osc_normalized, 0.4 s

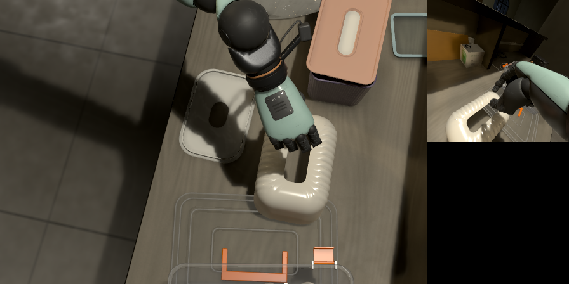R 733 -235 221, 28 3 -96, 52 -84 13, 6, tips 15 32 124, 22 61 125, 5 44 74, -11 40 66, -27 38 60. Camera 676 -656 1312, -8 32 -94, 98 22 -1

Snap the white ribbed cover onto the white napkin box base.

[0.000, 0.000, -0.242, 0.000, 0.000, 0.000, 0.88, 0.000, 0.000, 0.000, 0.000, 0.000, 0.000, 0.000, 0.000, 0.000, 0.000, 0.000, 0.000, 0.000, 0.000, 0.000]
